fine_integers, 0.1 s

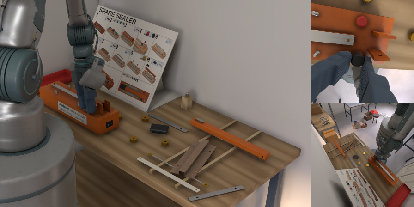R 384 203 86, 0 -17 -99, -1 -99 17, 20. Base. Camera -418 -1043 895, 58 67 -47, 77 -64 4
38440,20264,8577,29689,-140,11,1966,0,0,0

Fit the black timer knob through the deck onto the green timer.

38418,20262,8362,29694,-133,21,1014,-3,6,0
